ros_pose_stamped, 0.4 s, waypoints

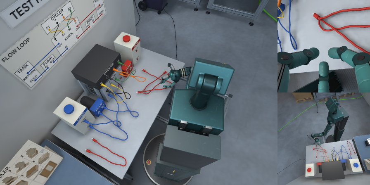R 408 178 960, -25 64 -72, 26 -67 -69, 20, tips 0 -18 152, 16 9 152, -16 9 152. Base. Camera -310 115 2055, 47 18 -86, 25 -97 -6
pose: {position: {x: 0.4083, y: 0.1776, z: 0.9604}, orientation: {x: -0.912, y: -0.171, z: 0.069, w: 0.366}}
gripper: {position: 0.0198}
thumb: {thumb_x: 0.0000, thumb_y: -0.0181, thumb_z: 0.1521}
index: {index_x: 0.0155, index_y: 0.0090, index_z: 0.1521}
middle: {middle_x: -0.0161, middle_y: 0.0093, middle_z: 0.1521}
base: {forward: 0.0000, left: 0.0000, turn_left: 0.000}

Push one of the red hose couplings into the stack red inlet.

pose: {position: {x: 0.4083, y: 0.1774, z: 0.9279}, orientation: {x: -0.912, y: -0.173, z: 0.067, w: 0.367}}
gripper: {position: 0.0201}
thumb: {thumb_x: 0.0000, thumb_y: -0.0182, thumb_z: 0.1521}
index: {index_x: 0.0158, index_y: 0.0091, index_z: 0.1522}
middle: {middle_x: -0.0160, middle_y: 0.0094, middle_z: 0.1520}
base: {forward: 0.0008, left: 0.0000, turn_left: 0.001}
